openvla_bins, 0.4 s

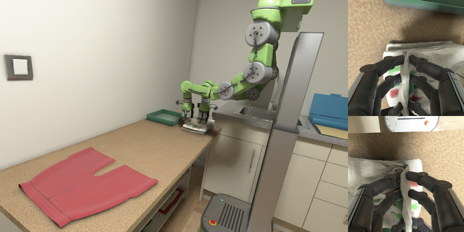R 203 47 1292, -7 95 32, -46 25 -85, 1, tips 18 -11 145, 18 6 142, -18 9 144, -18 -9 145. L 102 23 1339, 6 84 53, 46 -50 74, 2, tips 19 10 144, 18 -7 143, -18 -9 144, -18 9 144. Base. Camera 466, 10 -96 -28

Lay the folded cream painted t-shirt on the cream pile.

122 140 122 126 127 130 0 128 128 128 128 128 128 128 128 128 128 128 128 122 140 122 127 127 129 0 128 128 128 128 128 128 128 128 128 128 128 128 128 128 128
